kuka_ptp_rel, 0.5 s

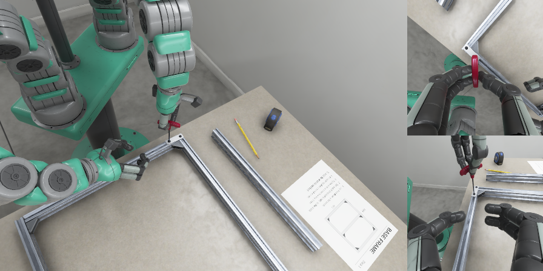R joints 46 6 19 28 16 25 -34, 435 -353 119, 37 78 -50, 90 -43 0, 30, tips 0 -24 129, 12 23 131, -12 23 130. L joints -66 12 13 11 -19 33 142, 477 -244 146, -4 1 -100, 6 -100 -1, 4, tips 0 11 146, 12 -11 145, -12 -9 146. Camera 652 -673 786, -9 55 -83, 94 31 11

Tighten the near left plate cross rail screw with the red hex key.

R: GRIP(30.3)
L: PTP_REL {A1 0.08, A2 0.02, A3 0.03, A4 0.15, A5 -0.01, A6 -0.21, A7 0.07}
L: GRIP(0.0)
